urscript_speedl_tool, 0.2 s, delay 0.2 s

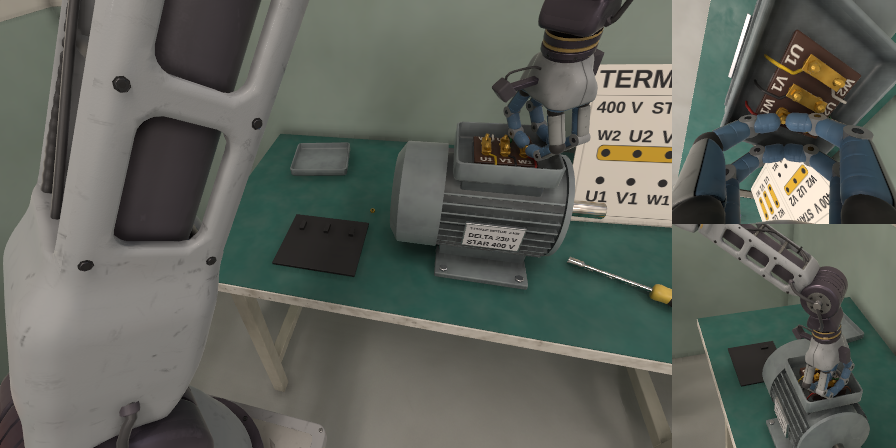R 291 308 483, 11 99 12, -26 -9 96, 5, tips 19 -11 130, 18 10 131, -18 6 130, -18 -6 130. Base. Camera 535, -5 68 73, 100 7 0

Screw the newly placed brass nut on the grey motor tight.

speedl(in_tool([-0.002, -0.011, 0.001, -0.16, -0.09, 0.59]), a=5)
rq_move(255)
set_thumb([0.000, 0.000, 0.000])
set_index([0.000, 0.000, 0.000])
set_middle([0.000, 0.000, 0.000])
set_ring([0.000, 0.000, 0.000])
set_base([0.000, 0.000, 0.00])
